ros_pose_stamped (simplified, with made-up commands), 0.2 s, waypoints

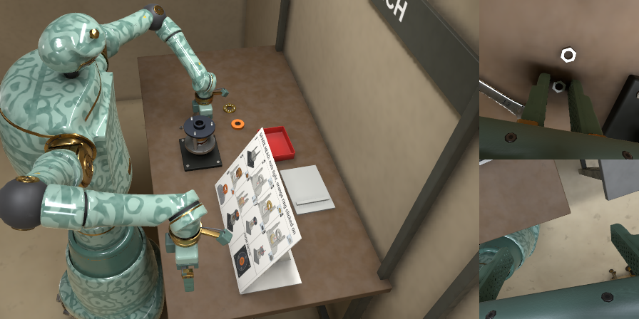R 330 -465 319, 1 0 -100, 0 -100 0, 110. L 407 328 12, 0 0 -100, 11 -99 0, 22. Base. Camera 347 -1014 1290, 10 66 -74, 99 -10 5
right_pose: {position: {x: 0.3297, y: -0.4648, z: 0.3194}, orientation: {x: 1.000, y: 0.001, z: 0.003, w: 0.001}}
right_gripper: {position: 0.1100}
left_pose: {position: {x: 0.4066, y: 0.3276, z: 0.0125}, orientation: {x: -0.999, y: -0.053, z: 0.002, w: 0.001}}
left_gripper: {position: 0.0223}
base: {forward: 0.0000, left: 0.0000, turn_left: 0.000}

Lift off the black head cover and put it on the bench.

right_pose: {position: {x: 0.3298, y: -0.4649, z: 0.3193}, orientation: {x: 1.000, y: 0.001, z: 0.003, w: 0.001}}
left_pose: {position: {x: 0.4064, y: 0.3267, z: 0.0260}, orientation: {x: -0.999, y: -0.054, z: 0.002, w: 0.001}}
base: {forward: 0.0000, left: -0.0001, turn_left: 0.000}
